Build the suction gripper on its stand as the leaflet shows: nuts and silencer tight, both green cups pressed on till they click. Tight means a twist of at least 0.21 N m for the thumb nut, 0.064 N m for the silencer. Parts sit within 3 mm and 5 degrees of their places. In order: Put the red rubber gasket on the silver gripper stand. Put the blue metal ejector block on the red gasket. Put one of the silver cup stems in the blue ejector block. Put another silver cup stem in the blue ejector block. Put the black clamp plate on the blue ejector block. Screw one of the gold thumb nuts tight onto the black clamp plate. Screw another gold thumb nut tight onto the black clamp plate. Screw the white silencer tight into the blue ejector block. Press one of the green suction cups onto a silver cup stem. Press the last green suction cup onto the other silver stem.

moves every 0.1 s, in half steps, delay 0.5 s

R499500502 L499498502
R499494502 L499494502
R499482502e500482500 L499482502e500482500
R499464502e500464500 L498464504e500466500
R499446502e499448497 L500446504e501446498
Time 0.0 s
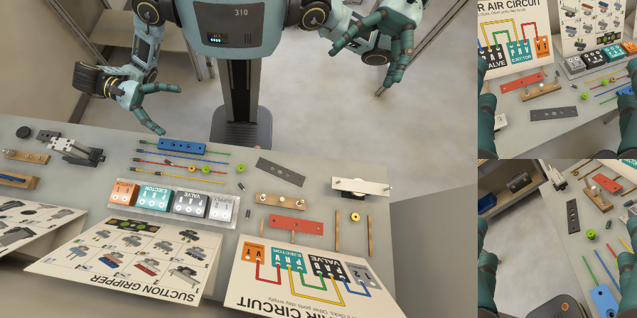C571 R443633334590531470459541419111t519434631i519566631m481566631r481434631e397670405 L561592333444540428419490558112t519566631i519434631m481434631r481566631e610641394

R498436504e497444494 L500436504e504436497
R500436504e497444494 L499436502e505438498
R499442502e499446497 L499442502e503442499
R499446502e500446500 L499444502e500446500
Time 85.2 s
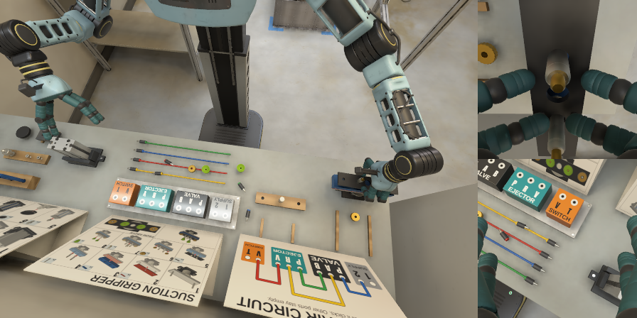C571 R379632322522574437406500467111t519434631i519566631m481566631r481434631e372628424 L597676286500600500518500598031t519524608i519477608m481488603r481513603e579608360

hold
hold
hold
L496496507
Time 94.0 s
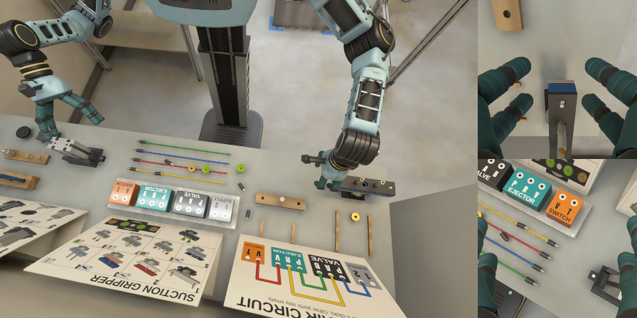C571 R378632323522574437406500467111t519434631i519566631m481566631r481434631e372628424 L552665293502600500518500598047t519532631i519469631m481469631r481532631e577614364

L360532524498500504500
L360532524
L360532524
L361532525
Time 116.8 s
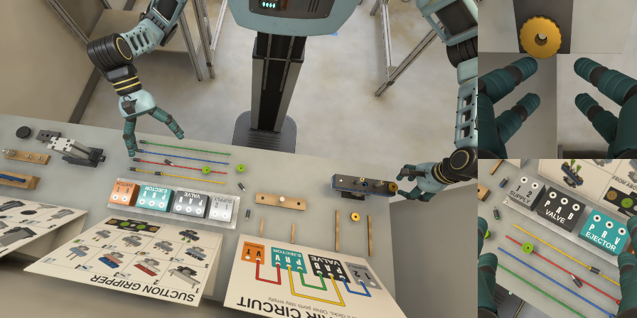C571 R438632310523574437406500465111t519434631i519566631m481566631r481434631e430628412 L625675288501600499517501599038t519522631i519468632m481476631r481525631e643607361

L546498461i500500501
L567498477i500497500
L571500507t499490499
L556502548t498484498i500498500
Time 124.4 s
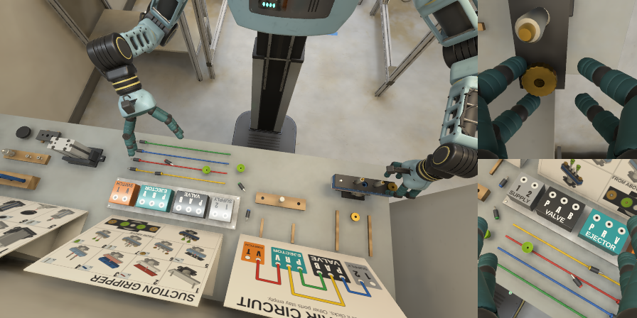C571 R438632310523574437406500466111t519434631i519566631m481566631r481434631e430628412 L616676285500600500517500599035t518524631i519473631m481476631r481525631e638612356

L527502572t499486498
L488498573t500497500
L455494550t500502500
L437496528
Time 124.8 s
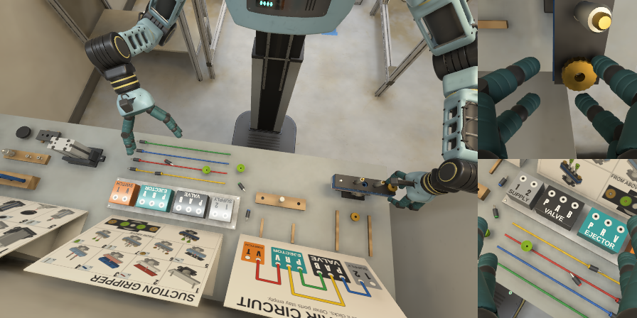C571 R437632311523574437406500465111t519434631i519566631m481566631r481434631e430628412 L621676279500600501517499598043t519536632i519477631m481476631r481525631e636612352

L427500501t500502500
L439500461i500516498
L472496430i500518498
L511496433i500508499
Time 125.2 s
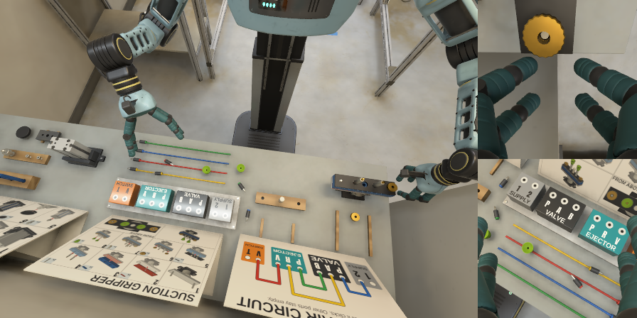C571 R438632310523574437406500465111t519434631i519566631m481566631r481434631e430628412 L625676287501600499517501599035t518522631i519471632m481476631r481525631e643607361

L540498456i500501500
L562498477
L569500499t499491499i500497500
L545500535t498485498
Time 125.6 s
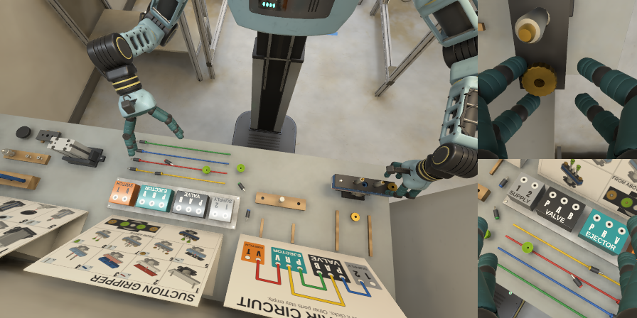C571 R437632311523574437406500466111t519434631i519566631m481566631r481434631e430628412 L615676283500600500517500599033t518524631i519475631m481476631r481525631e638612356

L508502566t499486498i500499500
L479498568t500496499e540472549
L465496552t500501500
L461496534t500503501
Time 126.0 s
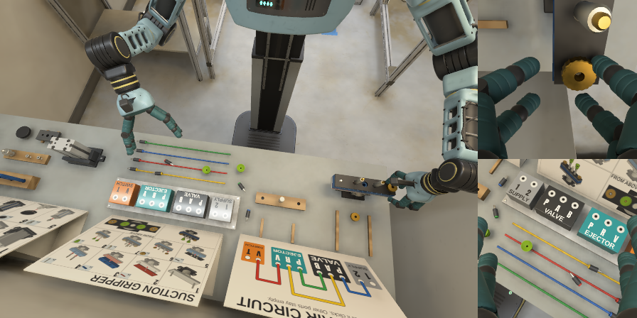C571 R437632311523574437406500465111t519434631i519566631m481566631r481434631e430628412 L621676279500600501517499598043t519536632i519477631m481476631r481525631e636611352

L458500514t500503501i500510499
L461500479i500516498
L473500454i500519498
L492498448i500515498
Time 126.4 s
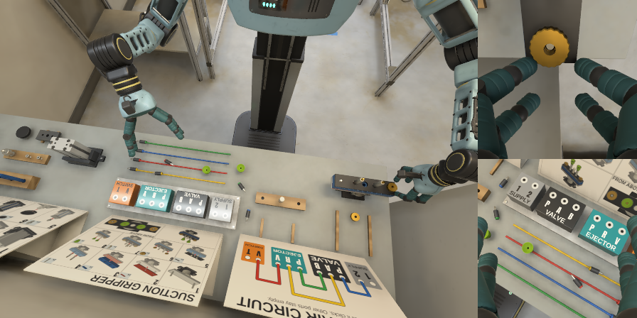C571 R438632310523574437406500465111t519434631i519566631m481566631r481434631e430628412 L623676286500600499517501599035t518521630i519470632m481476631r481525631e643607360

L510498456i500503500
L526498469i500497500
L535498478
L541498479t499492498
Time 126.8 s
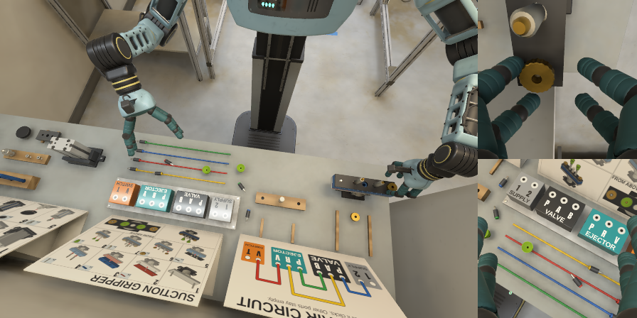C571 R438632310523574437406500466111t519434631i519566631m481566631r481434631e430628412 L617676286500600500517500599036t518524631i519472631m481476631r481525631e640610357

L542500489t499488498
L539500521t499485497
L525500550t500485497
L504498559t500492499
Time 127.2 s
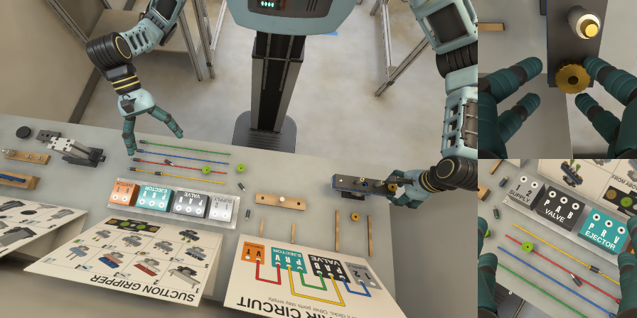C571 R438632311523574437406500465111t519434631i519566631m481566631r481434631e430628412 L618676279500600501517499598041t519534632i519477631m481476631r481525631e637611353

L486496551t500501501
L472498535t500505501
L466498525t500505501
L458500523
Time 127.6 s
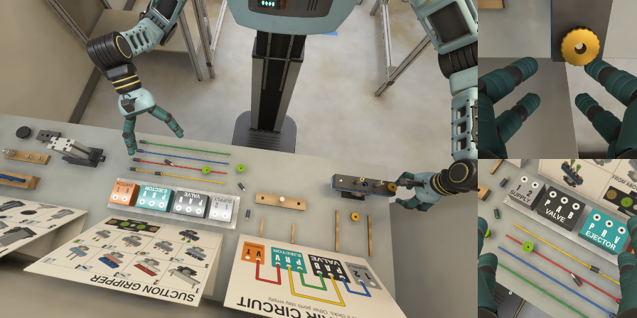C571 R438632310523574437406500465111t519434631i519566631m481566631r481434631e430628412 L625676279500600500518500598031t518524630i519476631m481476631r481525631e640609356

L457500513i500511499
L459500483i500516498
L472500455i500519498
L493498446i500516498
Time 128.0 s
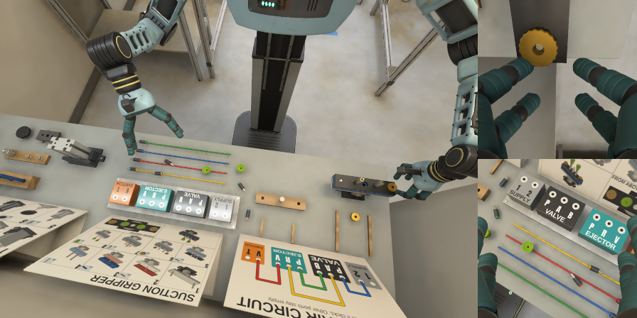C571 R438632310523574437406500465111t519434631i519566631m481566631r481434631e430628412 L624676287500600499517501599038t518523631i519468632m481476631r481525631e643607360

L511498454i500503500
L526498469i500497500
L536498476i500494501
L544500478t499493499
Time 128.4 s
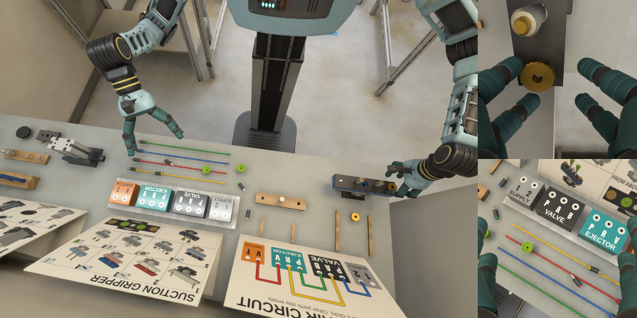C571 R438632311523574437406500466111t519434631i519566631m481566631r481434631e430628412 L617676286500600500517500599036t518524631i519472631m481476631r481525631e640610357

L544500490t499488498
L543502521t499484498
L529500547t499484498
L505498557t500492499
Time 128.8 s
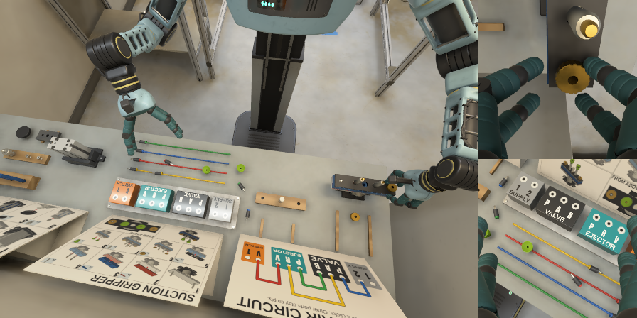C571 R437632311523574437406500465111t519434631i519566631m481566631r481434631e430628412 L618676279499600501517499598040t519534632i519478631m481476631r481525631e637611353

L484496551t500501500
L471496537t500505501
L466498525
L460502524i500506499
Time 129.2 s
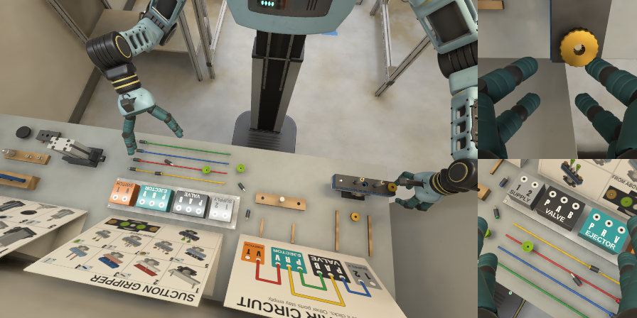C571 R438632310523574437406500465111t519434631i519566631m481566631r481434631e430628412 L625677280500600500518500598031t518523631i519476631m481476631r481525631e640609356

L455500512i500512498
L458498482i500516498
L469498456i500520497
L493498446i500516497
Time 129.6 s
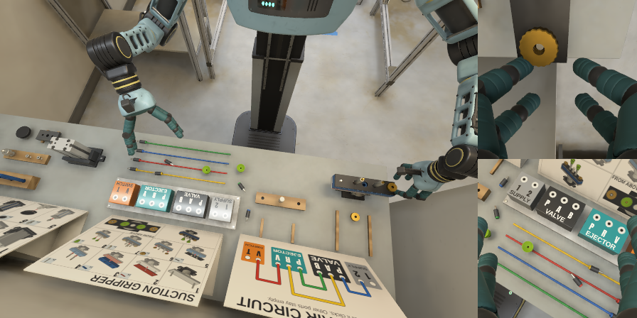C571 R438632310523574437406500465111t519434631i519566631m481566631r481434631e430628412 L623676287500600499517501599041t518523631i519466632m481476631r481525631e643607360

L508500456i500503499
L511500476i500497501
Li500494501
hold
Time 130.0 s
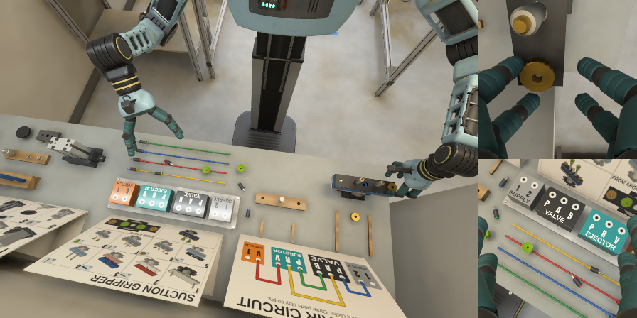C571 R438632311523574437406500466111t519434631i519566631m481566631r481434631e430628412 L616676285500600500517500599032t518524631i519475631m481476631r481525631e640610357

Lt500493498
Lt500492498
L507500495t499491498
L516500491t499490498
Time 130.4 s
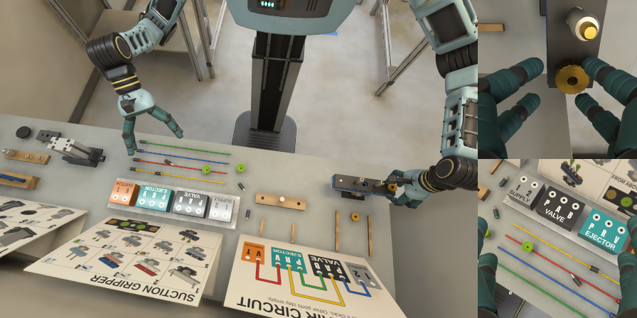C571 R438632311523574437406500465111t519434631i519566631m481566631r481434631e430628412 L617676280500600501517499598034t519530632i519479630m481476631r481525631e637612353

L526500485t498489498
L538500480t498488498
L546500477t498486497
L552500501t498482496
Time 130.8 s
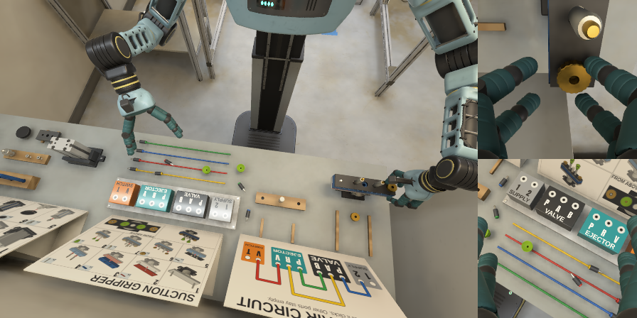C571 R438632311523574437406500465111t519434631i519566631m481566631r481434631e430628412 L617676280500600500517500598037t520529632i519476631m481476631r481525631e637612353

L542502532t498479496
L512500541498492499500t499483496
L483496532498480499500t500500501
L468494517500468500500t501508502
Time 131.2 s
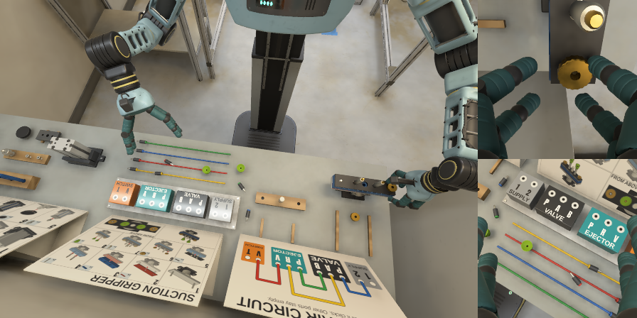C571 R437632311523574437406500466111t519434631i519566631m481566631r481434631e430628412 L619676279499600501517499598042t520534632i519476631m481476631r481525631e636611352

L471496512500460500500t501510502
L483500507500466500500t501507501
hold
hold
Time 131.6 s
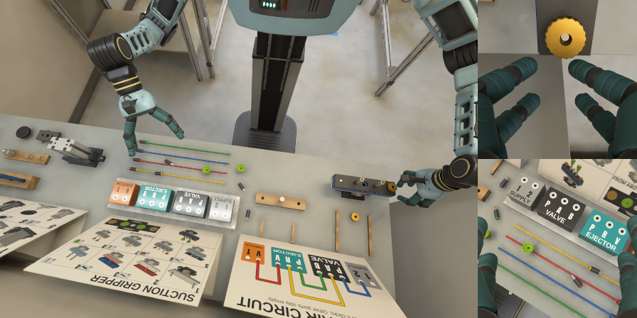C571 R439632310523574437406500465111t519434631i519566631m481566631r481434631e430628412 L625677282500600500515500599022t517514628i519476631m481476631r481525631e641609357

L498498504500498500500
hold
hold
L500500500t500496500i500504500m500505500r500494499
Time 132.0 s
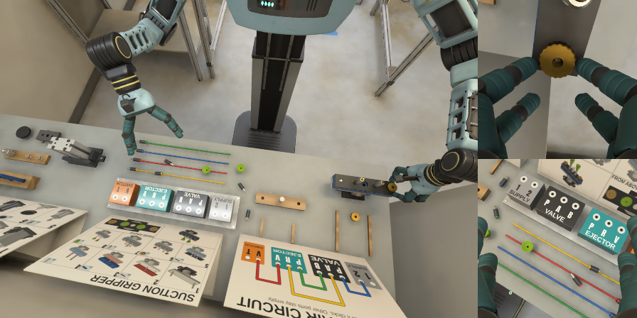C571 R438632310523574437406500465111t519434631i519566631m481566631r481434631e430628412 L621676284500600500494500600032t519524631i519476631m481476631r481525631e640610358

L502502501502500501500
Lt500496500i500504500
Lt500501500i500504500m500505500r500495500
Li500501500m500505500
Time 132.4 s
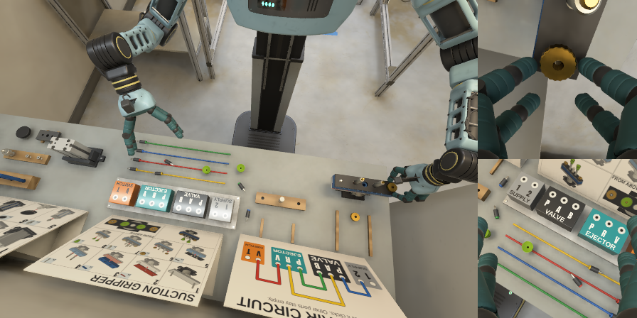C571 R438632310523574437406500465111t519434631i519566631m481566631r481434631e430628412 L621676284500600500493500600033t519524631i519476631m481476631r481525631e640610358

Li500499500r500496500
Lm500505500r500496500
Lm500505500r500496500
L499498502r500496500
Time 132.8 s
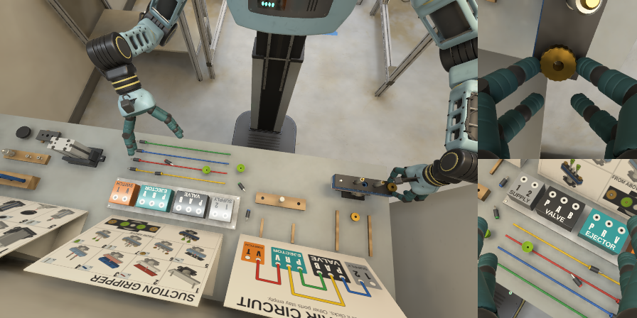C571 R438632310523574437406500465111t519434631i519566631m481566631r481434631e430628412 L621676284500600500493500600027t519522631i519479631m481481631r481519631e640611358

Lm500505500r500496500
Lm500505500r500496500
Lr500496500
Lm500505500r500496500
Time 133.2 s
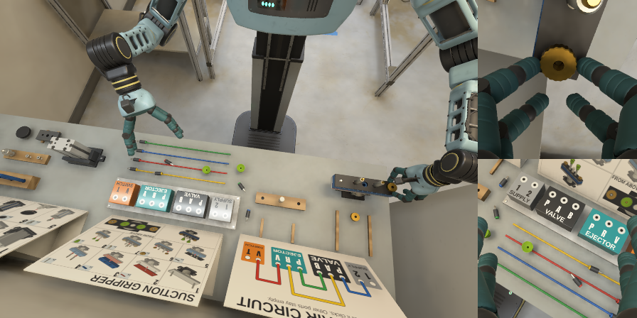C571 R438632310523574437406500465111t519434631i519566631m481566631r481434631e430628412 L621677284500600500493499600029t519523631i519478631m481486631r481515631e640611358

Lm500504500r500496500
Lr500496500
Li500501500m500501500r500499500
Lt500490497i500516495m500515492r500485493
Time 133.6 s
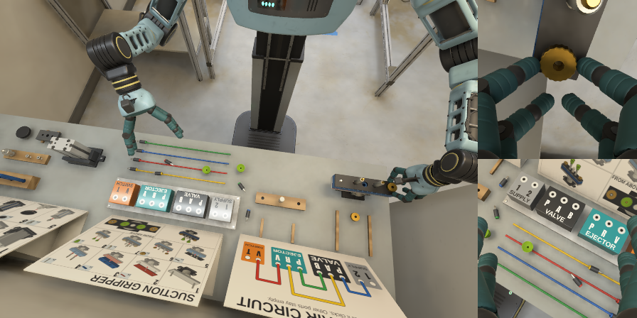C571 R438632310523574437406500465111t519434631i519566631m481566631r481434631e430628412 L621677284500600500493499600029t519523631i519478631m481491631r481511631e640611358

L499498502500504500500t500496500i500504500m500502499r500496499
L499498497500526500500t500499500i500502500m500503499r500497499
L499498493500554500500t500490497i500517494m500518491r500482491
L499498490500574500500t500479491i500532483m500531478r500469479
L497500489500580500500t500475488i500538477m500536471r500464472
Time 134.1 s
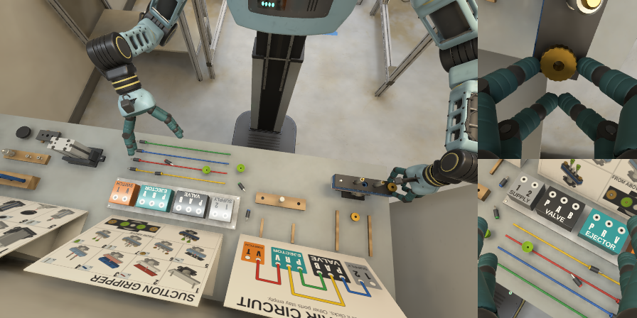C571 R438632310523574437406500465111t519434631i519566631m481566631r481434631e430628412 L621677284500600500493500600026t519522630i519480631m481495631r481507631e640611358

L494498490500580500500
L495498493500572500500t499476489i500538477m500536471r500464472
L496498495500550500500
L495498502499528502500
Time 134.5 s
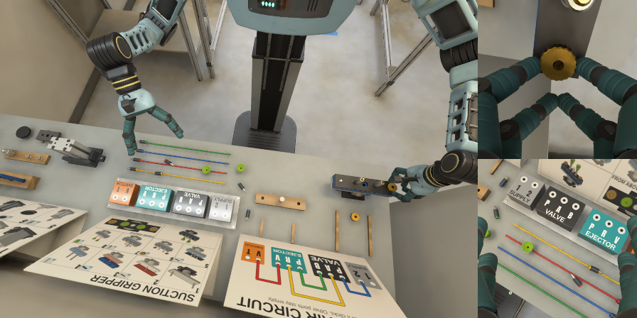C571 R438632310523574437406500465111t519434631i519566631m481566631r481434631e430628412 L621677283500600501517499599023t519520630i519481631m481496631r481506631e639610356

hold
hold
hold
hold
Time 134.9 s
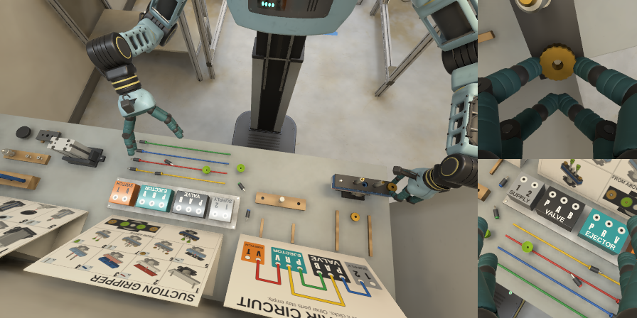C571 R438632310523574437406500465111t519434631i519566631m481566631r481434631e430628412 L621677281501600500553499585020t519518629i519482630m481496630r481506631e639609354

Lt500489496i500521491m500520488r500480488
L493496508t500501500i500499500m500501500r500501500
Lt500502500i500498500m500498500r500502500
L496496507502496501500t500504500i500496500m500496500r500504500
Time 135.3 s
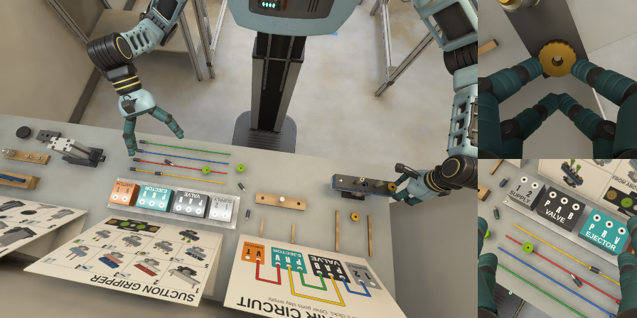C571 R438632310523574437406500465111t519434631i519566631m481566631r481434631e430628412 L621677280500600500559500581020t518518629i519482631m481496631r481506631e639609354

L498496508502476501500t500509501i500493500m500486500r500512500
L501498510500452500500t500510501i500493500m500482500r500516500
L503500511501434498500t500505501m500484500
L504500514501424498500t500499501i500501500
L504500514500426500500t501496501
L502500513498436499500
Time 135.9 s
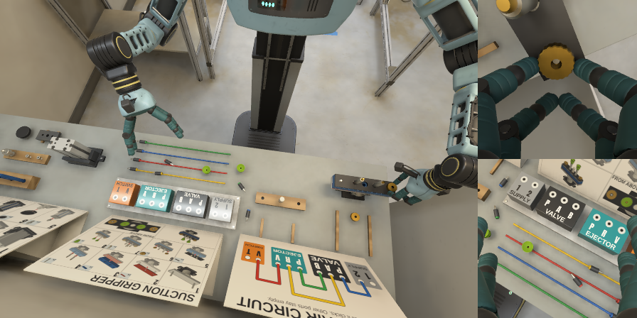C571 R438632311523574437406500466111t519434631i519566631m481566631r481434631e430628412 L620676281500600500556500583030t518523629i519477631m481491631r481511631e639609354

L500500509498456499500r500501500
hold
hold
hold
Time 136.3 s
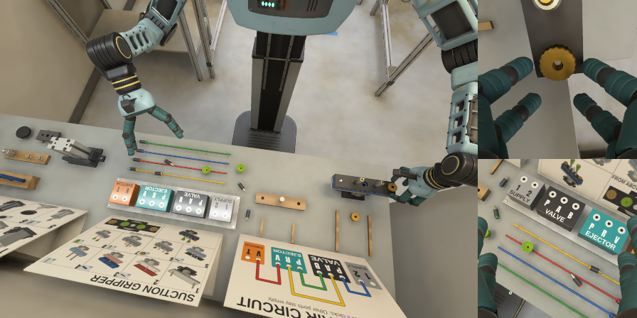C571 R438632310523574437406500465111t519434631i519566631m481566631r481434631e430628412 L621676283500600501519499598037t518526631i519473631m481476631r481524631e639610356

hold
Lt500495500i500505500m500505500r500495500
L500500504
Lt500495500m500505500r500495500
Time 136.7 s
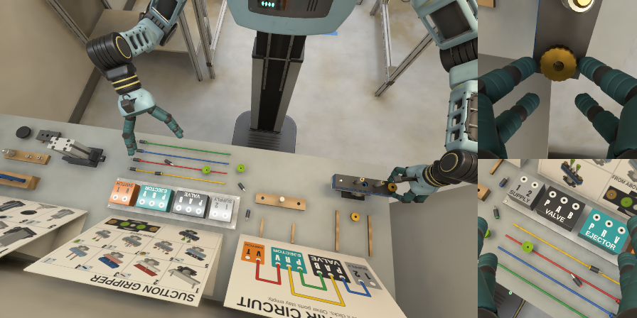C571 R438632310523574437406500465111t519434631i519566631m481566631r481434631e430628412 L621676284500600500500500600034t519525631i519475631m481475631r481525631e640610357

Lt499500500i500505500m500505500r500495500
Li500499500m500505500r500495500
Li500500499m500505500r500495500
Lm500505500r500495500
L499498502m500505500r500495500
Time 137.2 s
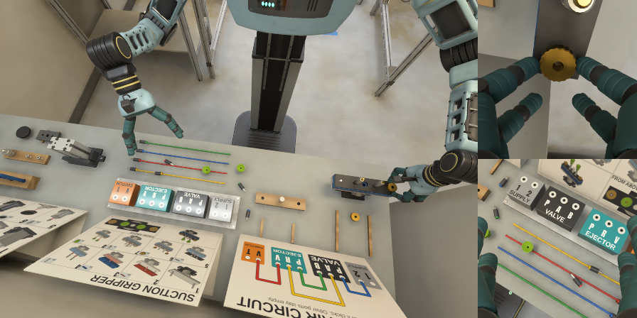C571 R438632310523574437406500465111t519434631i519566631m481566631r481434631e430628412 L621677284500600500500500600027t519521632i519478631m481480631r481520631e640610357

Li500499500m500505500r500495500
Lm500505500r500495500
Lm500505500r500495500
Lm500505500r500495500
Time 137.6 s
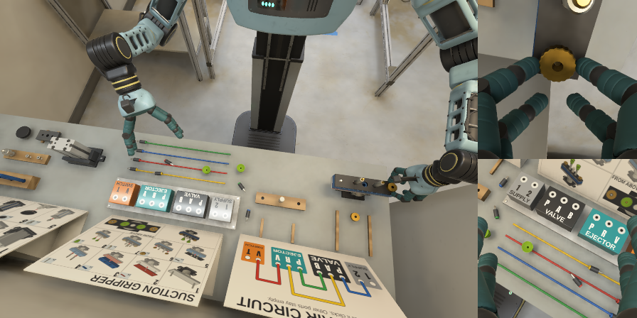C571 R438632310523574437406500465111t519434631i519566631m481566631r481434631e430628412 L621677284500600500500500600028t518522631i519478631m481486631r481515631e640610357

Lm500505500r500495500
L499498502500504500500t501494498i500506499m500506497r500493497
L500498500500520500500t501484494i500522492m500520488r500480488
L500498496500538500500t500475489i500535483m500531477r500468477
